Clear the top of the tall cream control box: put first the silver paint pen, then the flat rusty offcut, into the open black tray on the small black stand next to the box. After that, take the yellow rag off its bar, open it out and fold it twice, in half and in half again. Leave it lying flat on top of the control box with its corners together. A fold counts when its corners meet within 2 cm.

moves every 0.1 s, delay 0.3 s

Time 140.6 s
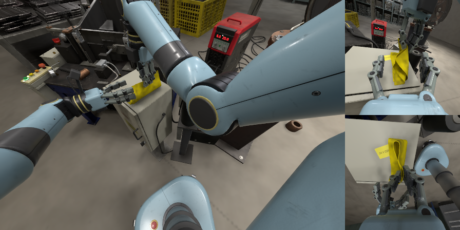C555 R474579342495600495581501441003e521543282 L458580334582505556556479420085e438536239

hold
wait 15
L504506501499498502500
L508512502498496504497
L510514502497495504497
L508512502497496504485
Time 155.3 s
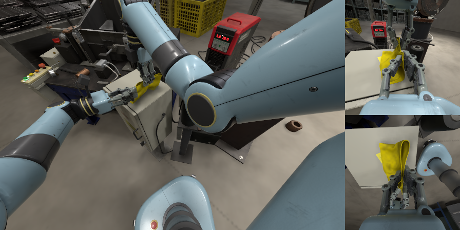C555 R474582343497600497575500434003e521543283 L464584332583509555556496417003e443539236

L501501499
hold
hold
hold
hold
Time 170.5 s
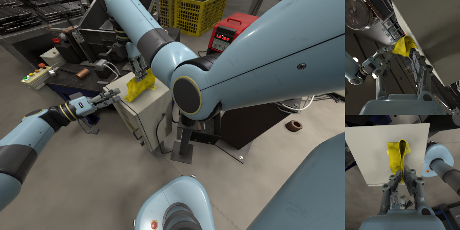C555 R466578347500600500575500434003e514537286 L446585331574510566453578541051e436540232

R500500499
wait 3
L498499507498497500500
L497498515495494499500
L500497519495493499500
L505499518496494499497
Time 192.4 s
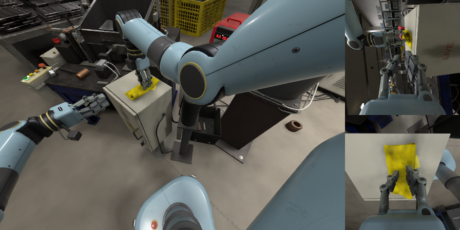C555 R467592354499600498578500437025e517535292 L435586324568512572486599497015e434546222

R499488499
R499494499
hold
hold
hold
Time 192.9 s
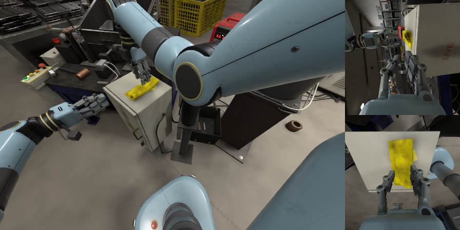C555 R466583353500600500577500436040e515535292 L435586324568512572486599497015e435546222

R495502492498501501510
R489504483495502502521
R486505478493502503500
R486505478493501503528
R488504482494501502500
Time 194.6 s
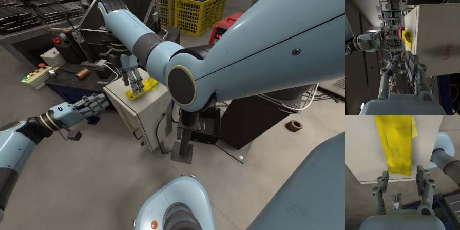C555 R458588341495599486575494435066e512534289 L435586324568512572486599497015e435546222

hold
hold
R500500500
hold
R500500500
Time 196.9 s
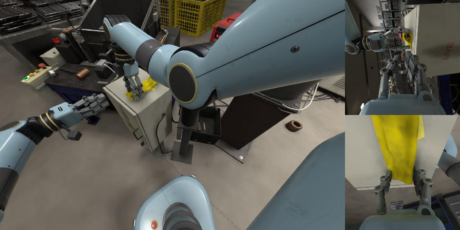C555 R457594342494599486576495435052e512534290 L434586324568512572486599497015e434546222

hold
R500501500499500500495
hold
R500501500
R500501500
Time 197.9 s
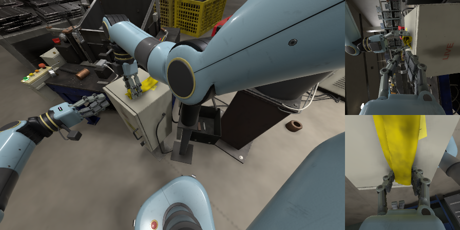C555 R456594342494599486576495435040e512533291 L434586324568512572486599497015e435546222

R502485502501500498503
R505480503502500497500
R507477504503500497500
R506478505503500498500
R505482504503500498500
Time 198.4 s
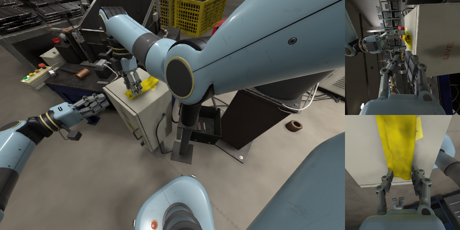C555 R457588343497599487575494435048e511533290 L435586324568512572486599497015e435546222

R503490502
R501497500500500499503
hold
hold
hold
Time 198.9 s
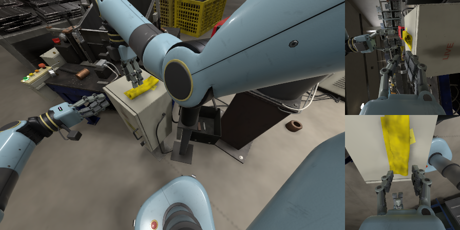C555 R459581345500600491575494434050e510533289 L434586324568512572486599497015e435546222

hold
R502502497499500501488
R503505493498500502469
R503507490497500503500
R503508489496500503465
R504509489496500504500
R504509490497500503484
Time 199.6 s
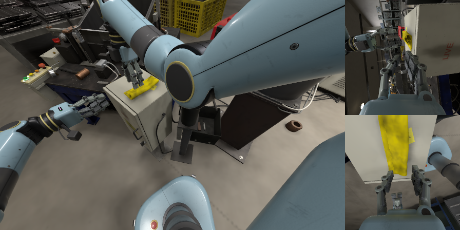C555 R460582342497599489575494434030e512535288 L434586324568512572486599497015e435546222

R503510492498500502500
R500510496
R500510498
R500508500
R498506501
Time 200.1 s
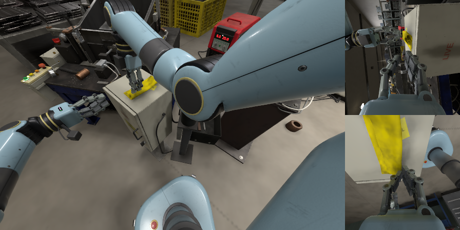C555 R461588338493598484575495435000e515538286 L434586324568512572486599497015e435546222

R496503502
R496502502
R496501503
R496500503
R496500503
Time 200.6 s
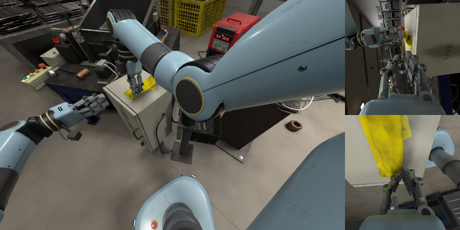C555 R460591338493598484575495435000e515537287 L434586324568512572486599497015e435546222

hold
hold
hold
hold
R497501500502500504500
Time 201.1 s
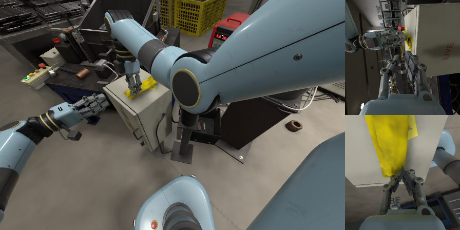C555 R459591340493598484575495435000e514536288 L435586324568512572486599497015e435546222

R495501501505501507500
R496501501505502506500
R497500501504501505500
R498501500503500503500
hold
hold
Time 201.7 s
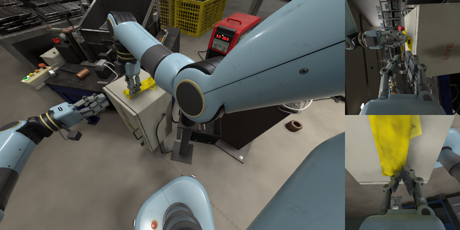C555 R457592340485598490574504433000e516539284 L434586324568512572486599497015e434546222

R500499500
hold
R500501500
R500504500
R500505500
R500504500
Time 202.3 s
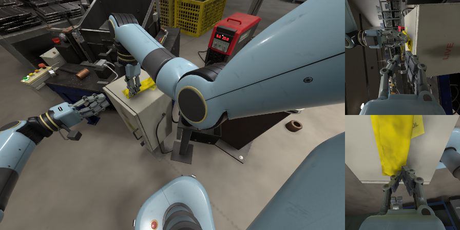C555 R456592340483598492574507434000e516540284 L434586324568512572486599497015e435546222

R500504500
R501504500
R501506499
R501507499
R500500500
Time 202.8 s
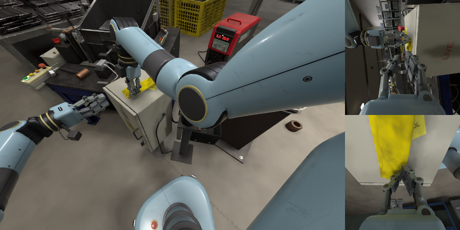C555 R456594341483598492574507434000e516539284 L434586324568512572486599497015e434546222

hold
R500500500
R501500499
hold
hold
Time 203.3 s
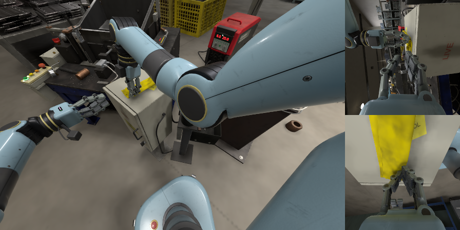C555 R456594341483598492574507434000e516539284 L434586324568512572486599497015e435546222

hold
R501495499
R502490500
R508487505501501497500
R515487509502500494500
R518486512503500493500
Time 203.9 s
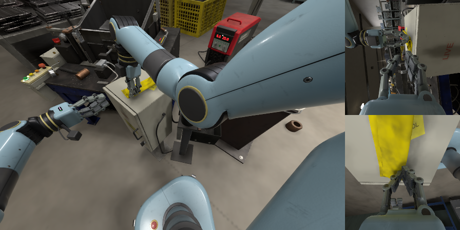C555 R457591341484598492574507433000e516540284 L435586324568512572486599497015e435546222

R519487512504500492500
R518489510503500493500
R514491507502500494500
R508495505
hold
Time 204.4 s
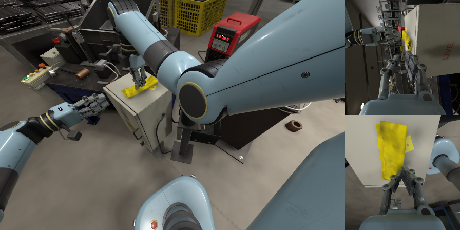C555 R467585347496600497575501433000e517539286 L435586324568512572486599497015e435546222

hold
hold
L498499500500500500510
L495499500499500501526
R500499500 L491498500499499501500
L489497500499499501534
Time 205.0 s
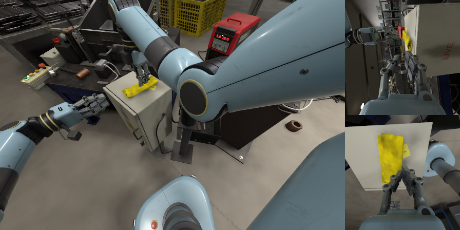C555 R468584347498600498575500433000e517539286 L434586324568512572486599497015e434546222

L488497500498499502500
L488497500498499502525
L488497500498499502500
L488497500498499501529
L488497501499499501500
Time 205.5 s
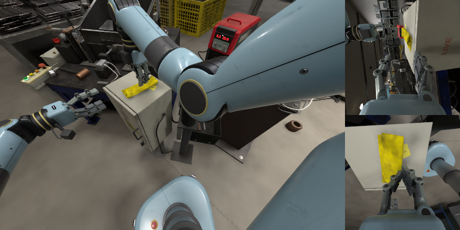C555 R468584347498600498575500433000e517539286 L429585324567516573483598494060e431545222

L489497501499499502517
L490498500
L493498499499499501505
L496499500
L498499500
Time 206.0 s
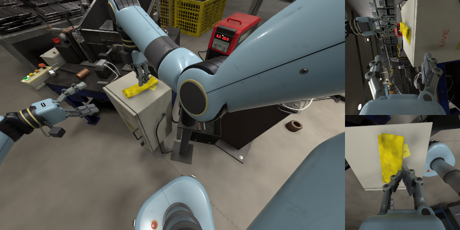C555 R468584347498600498575500433000e517539286 L422583324565520573480598491101e428543222

hold
hold
hold
hold
R508501507501503499500
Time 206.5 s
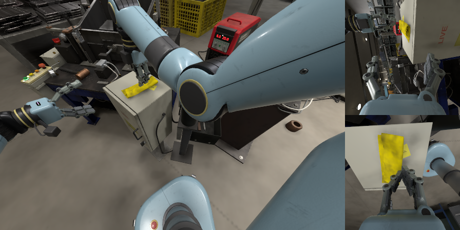C555 R468584347498600498575500433000e517539286 L421583324565520574480597491104e427543222

R515503515501506499500
R519504520501507499500
R518504519501507499500
R514506514501506499500
R509508509501504499500
R505509505
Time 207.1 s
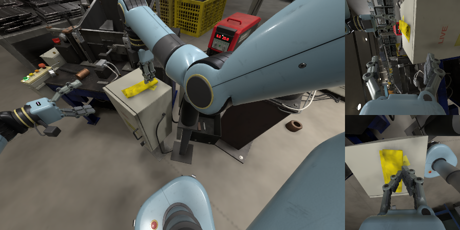C555 R475586355500600500568500427000e521539291 L421583324565520574480597491104e427543222

R502509502
R499507502
R497504503
R496501504
R495501504
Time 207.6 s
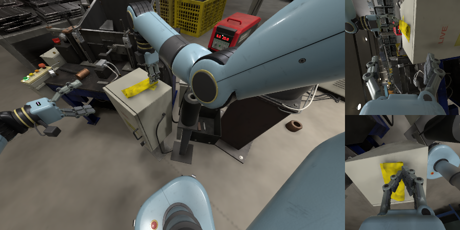C555 R477591358501600500565500424000e523538294 L421583324565520574480597491104e427543222

R495500504
R496500505
R496500505
R496500504
hold
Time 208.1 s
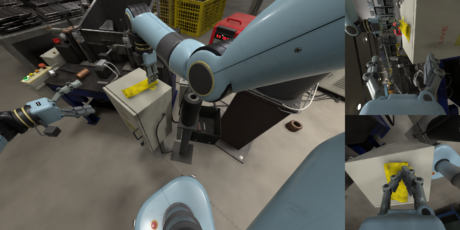C555 R474591360501600500565500424000e521535296 L421583324564520574480597491104e427543222

R499499501
hold
hold
R502496494
R503493488500500501500
R505495486
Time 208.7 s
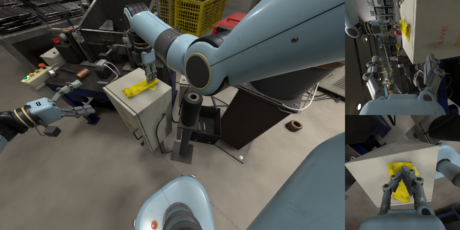C555 R473591362501600500565500424000e520534298 L421583324565520574480597491104e427543222

R507500488
R505504493 L500500500
R502506498
R500507500
R499505500
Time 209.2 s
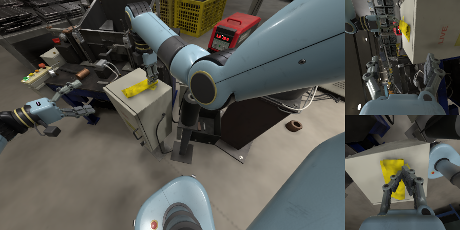C555 R476591356500600501565501424000e523539292 L421583324565520574480598491104e427543222

R498503502
R497501503
R497500504
R496499504
R497499504
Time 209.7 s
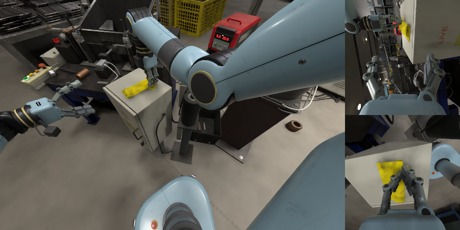C555 R475593357500600500565500424000e522538293 L421583325565520574480597491104e427543222

R497499503
R497500504
R496499504
hold
hold
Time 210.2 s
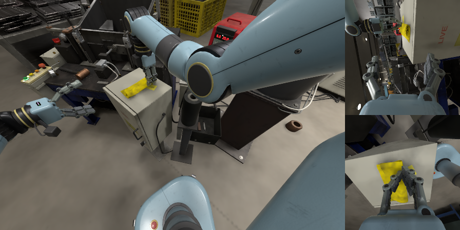C555 R473593360500600500565500424000e520536295 L421583324564520574480597491104e427543222

R500500500
hold
hold
R500492499
R498485497
R491485492499500500500
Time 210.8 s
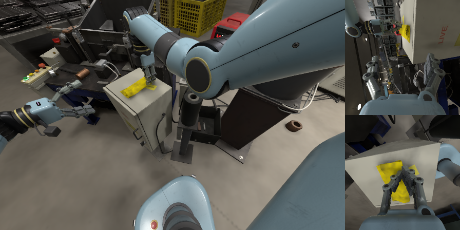C555 R472593360500600500565500424000e520535296 L421583324565520574480597491104e427543222

R484489487498500501500
R479493483497500502500
R477497481497500502500
R478501481496500503500
R479502482495500504500
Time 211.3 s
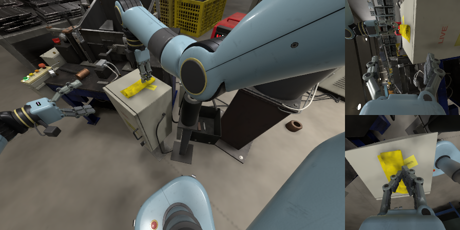C555 R466587355498600498565500424000e516534294 L421583325565520574480598491104e427543222

R482503485495500505500
R485503488496500504500
R492502493
R498501497499500501500
hold
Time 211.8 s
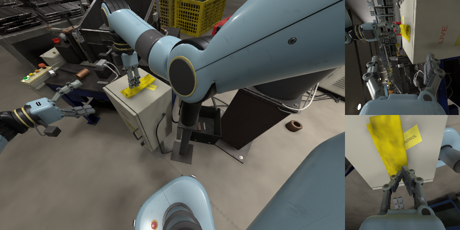C555 R456588346492599490565498424000e512533291 L421583325565520574480597491104e427543222

hold
R500499500
hold
hold
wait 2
L501499500497499497496
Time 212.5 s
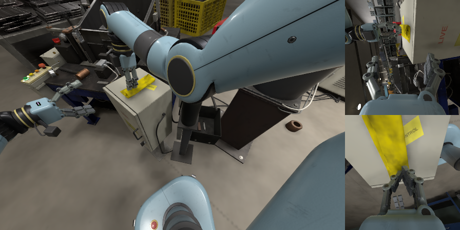C555 R455588346491599489565498424000e512533291 L421583324565520574480597491104e427543222

L501498501494497494487
L502498502492495491500
L503497502490493489492
L503497503489493488500
L503497503489494488489
R500499500 L503499504489494488500
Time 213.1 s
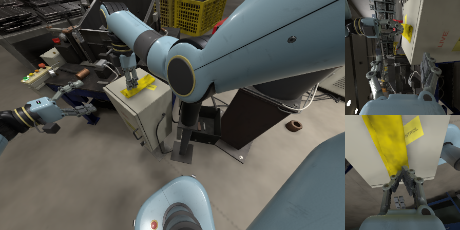C555 R455588346491599489565498424000e512533291 L422582325561521576496597476083e429545220

L504499505489494488488
L506499505489494487500
L506499506489494487488
L506500506489495488500
L506501506489495488489
